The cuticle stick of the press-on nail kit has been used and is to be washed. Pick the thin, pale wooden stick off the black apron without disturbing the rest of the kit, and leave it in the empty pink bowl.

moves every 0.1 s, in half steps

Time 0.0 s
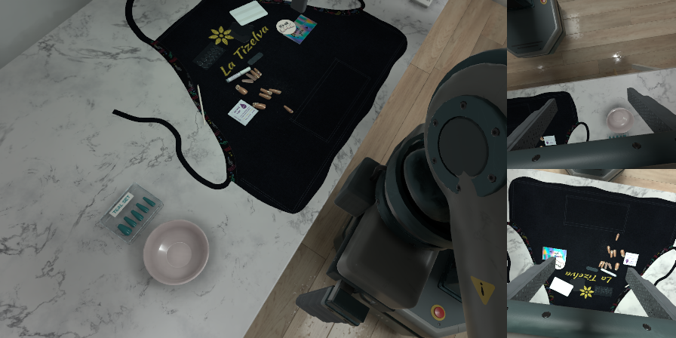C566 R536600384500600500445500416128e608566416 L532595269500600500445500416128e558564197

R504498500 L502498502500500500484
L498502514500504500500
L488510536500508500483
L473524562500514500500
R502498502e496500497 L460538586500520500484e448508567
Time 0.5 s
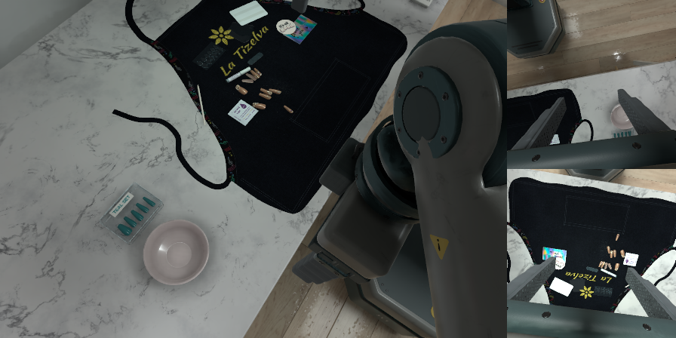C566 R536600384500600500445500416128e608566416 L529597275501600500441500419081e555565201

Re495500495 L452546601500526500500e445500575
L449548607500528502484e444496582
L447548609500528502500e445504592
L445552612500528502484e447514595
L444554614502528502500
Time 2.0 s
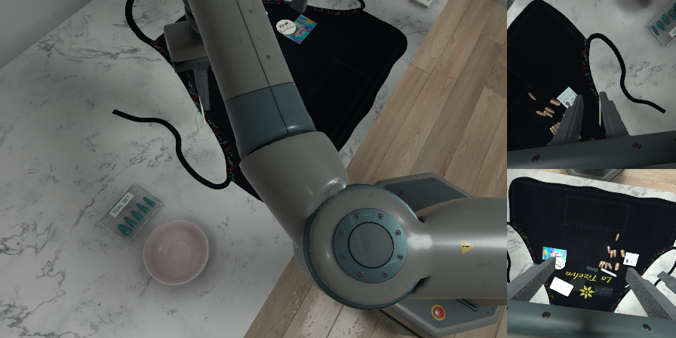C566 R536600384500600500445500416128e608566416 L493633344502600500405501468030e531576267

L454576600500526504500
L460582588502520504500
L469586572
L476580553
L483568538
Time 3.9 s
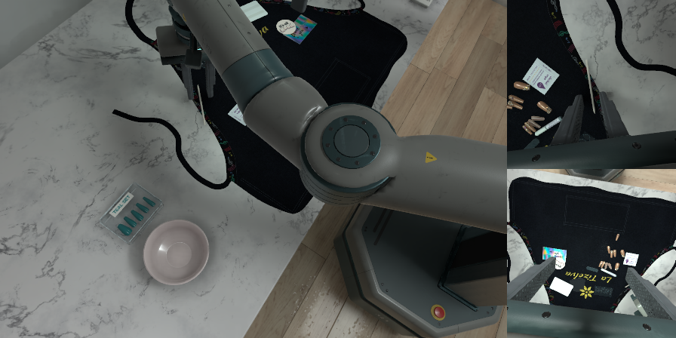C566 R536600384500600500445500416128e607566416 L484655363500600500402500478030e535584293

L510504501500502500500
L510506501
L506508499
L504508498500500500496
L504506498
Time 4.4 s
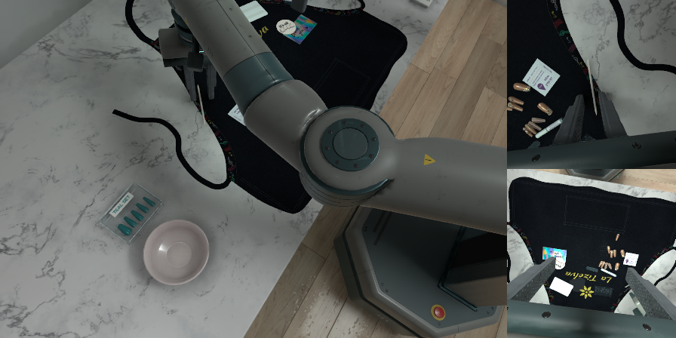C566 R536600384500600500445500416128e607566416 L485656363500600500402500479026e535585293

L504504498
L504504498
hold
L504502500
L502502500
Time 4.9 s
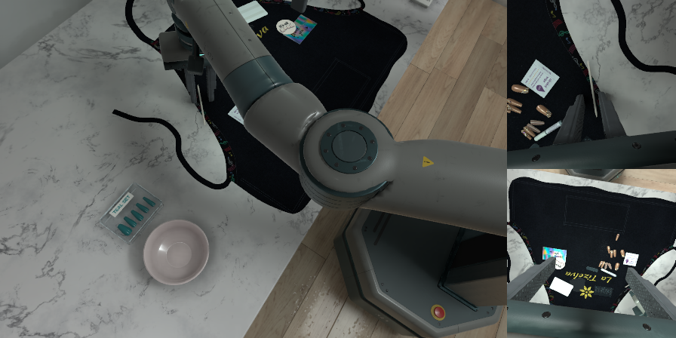C566 R536600384500600500445500416128e607566416 L485658363500600500402500479026e535586293

hold
L504500500
L504498500
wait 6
L504496500
L504496500498500500490
L504496500498500500490
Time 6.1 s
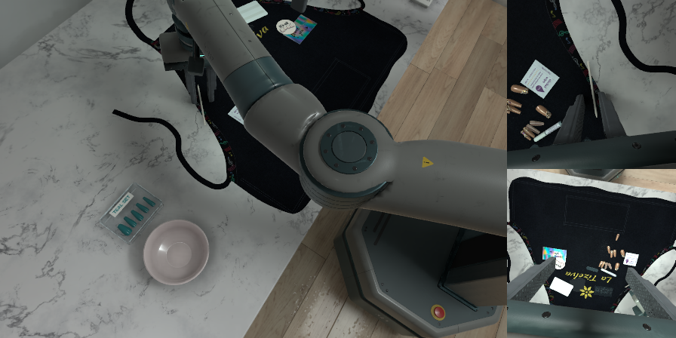C566 R536600384500600500445500416128e607566416 L485658362500600500402500479016e535586293

L504496500500500500492
L504496500500500500484
hold
hold
L502496500
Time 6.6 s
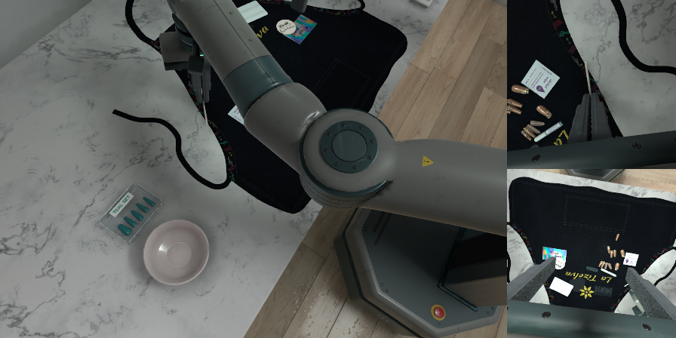C566 R536600384500600500445500416128e607566416 L485658362500600500402500479003e535586293

L502484502
L504470501
L506452501
L508442499
L506442499
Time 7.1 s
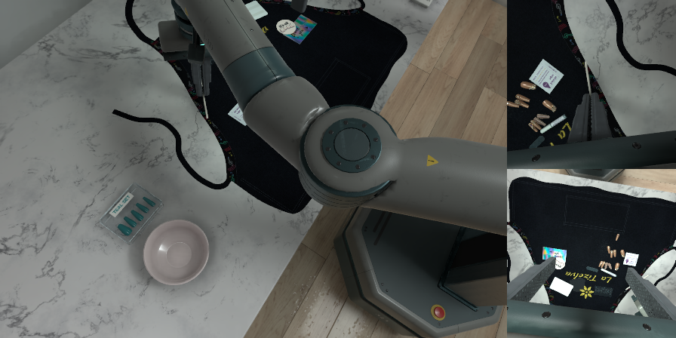C566 R536600384500600500445500416128e607566416 L486651363500600500402500479003e535583292

L504454500
L504472500
hold
hold
hold
hold
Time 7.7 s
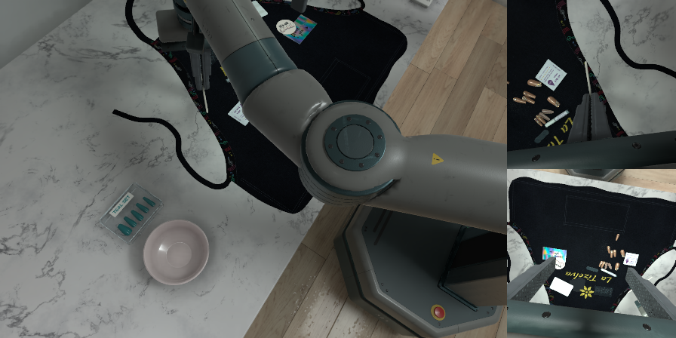C566 R536600384500600500445500416128e607566416 L486646362500600500402500479003e534581292

L502482484498500500500
L499468462494500501500
L495452426490500497500
L489446395483500496500
L488452374479500495500e489470445
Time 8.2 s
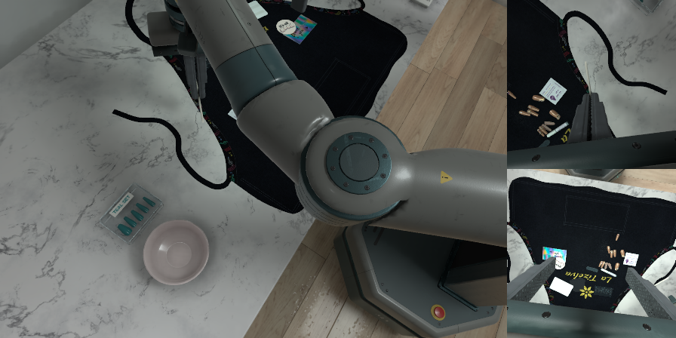C566 R536600384500600500445500416128e607566416 L485640352501600495402500479003e533578285

L492462368477500495500e491474441
L496476368477500495500e494482436
L498488367477500495500e496492436
L493492366479500495500e498492436
L491492362479500495500e498480436
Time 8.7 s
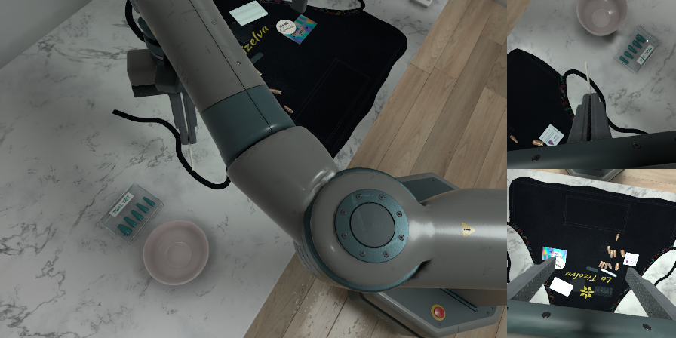C566 R536600384500600500445500416128e607566416 L482635321505597478402500479003e531574269

L489492360477500495500e501474439
L489494362477500497500e503474441
L489496366477500497500e504476447
L492500370479500497500e505482447
L493510378479500495500
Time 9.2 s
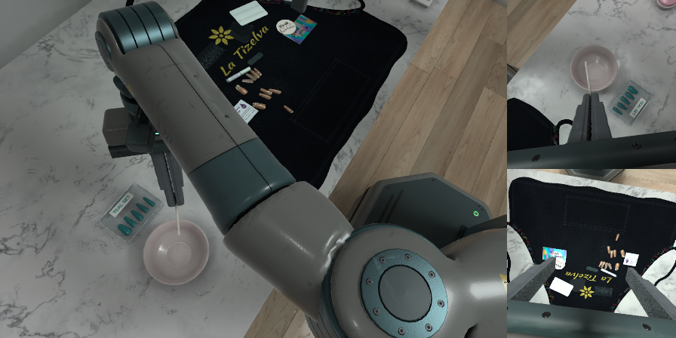C566 R536600384500600500445500416128e608566416 L480635292507593463402500479003e532568255

L495516392483500496500
L497520414488500498500
L502518435
L503510463
hold
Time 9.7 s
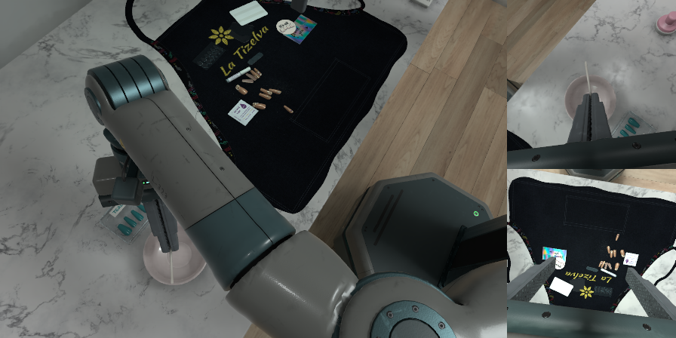C566 R536600384500600500445500416128e608566416 L479639277509590457402500479003e533570246

hold
hold
L508512497
L511528495
L515544494
L516550496
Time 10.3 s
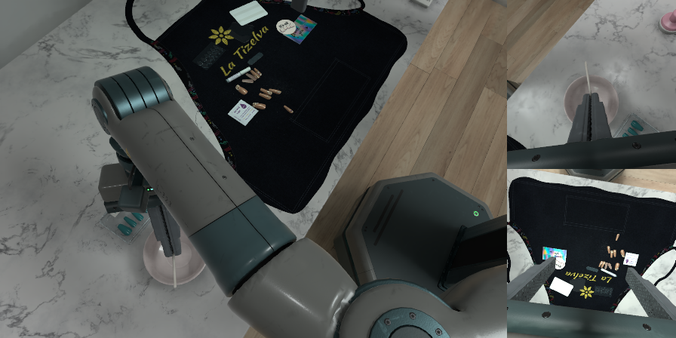C566 R536600384500600500445500416128e608566416 L480642276509590457402500479003e534572244

L512546497500498500500
L510540497
L506528497
L504518500
hold
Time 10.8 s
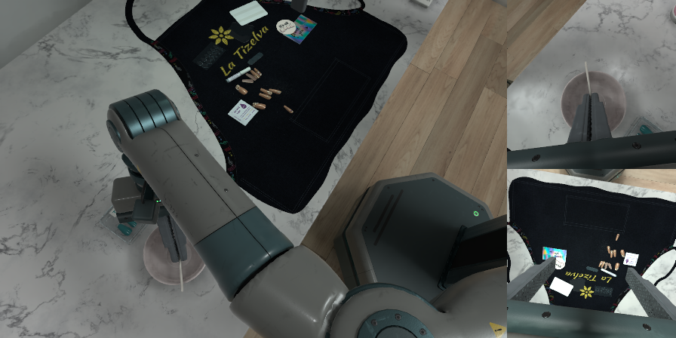C566 R536600384500600500445500416128e608566416 L482652275510590457402500478003e534576244

hold
hold
hold
L504500501500500500515
hold
hold
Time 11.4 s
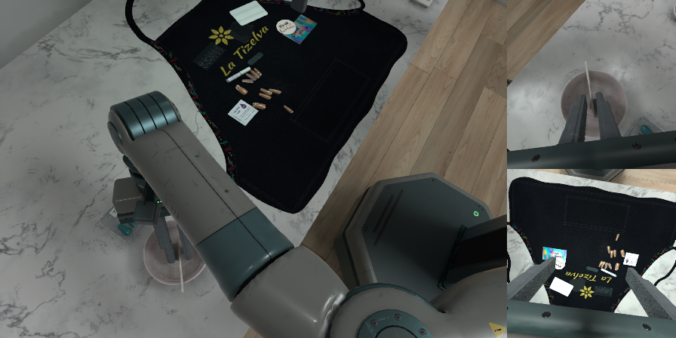C566 R536600384500600500445500416128e608566416 L482652276510590457402500478018e534576244

L502496500
L502484500
L502466498e497482504
L504440498
L510416497
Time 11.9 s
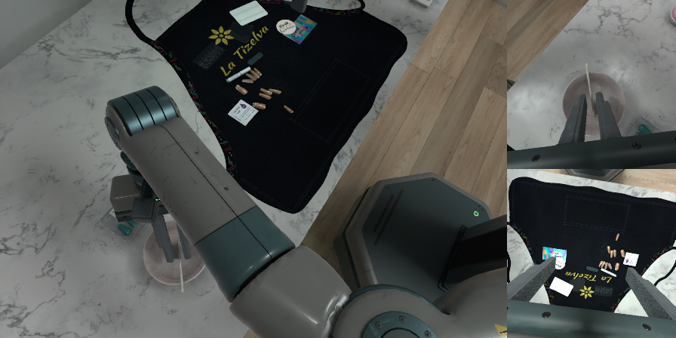C566 R536600384500600500445500416128e607567416 L482648275509590457402500478018e534573243

L518398498500500500540e501448488
L526388499498500500540
L532392500498500500532e505416489
L532408500e507420491
L526434499e505436495
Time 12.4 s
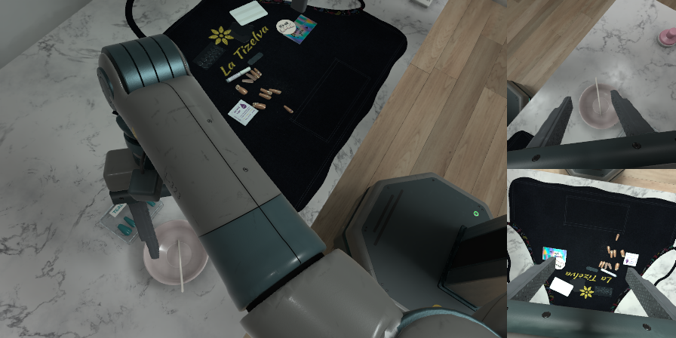C566 R536600384500600500445500416128e608566416 L486627275508590457402499479070e535559239

L516464498e502470502
hold
hold
hold
hold
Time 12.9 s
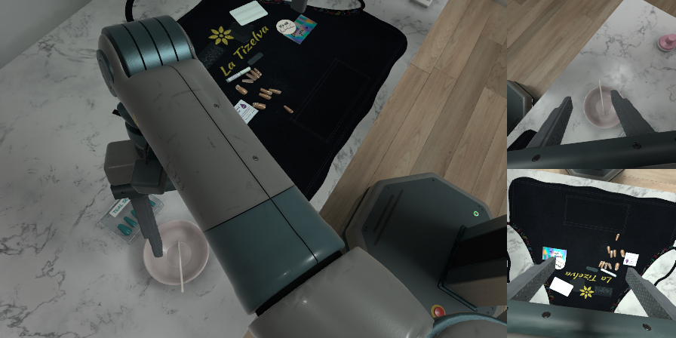C566 R536600384500600500445500416128e607566416 L488623275509590457402500478070e536555238

hold
hold
hold
hold
hold
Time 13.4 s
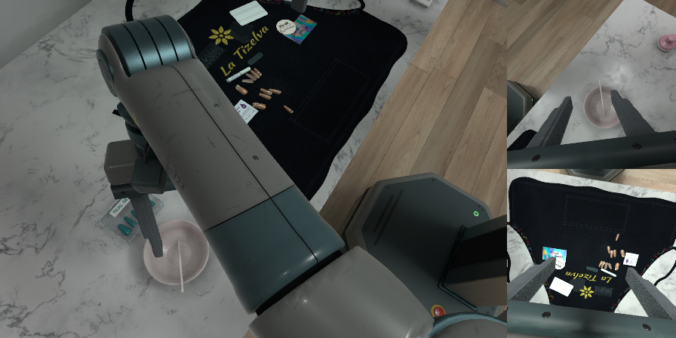C566 R536600384500600500445500416128e608566416 L488623275509590457402500478070e536555238

hold
hold
hold
hold
hold
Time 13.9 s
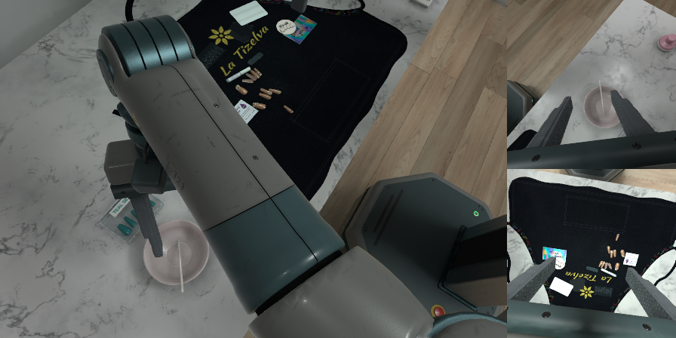C566 R536600384500600500445500416128e608566416 L488623275509590457402500478070e536555238

done
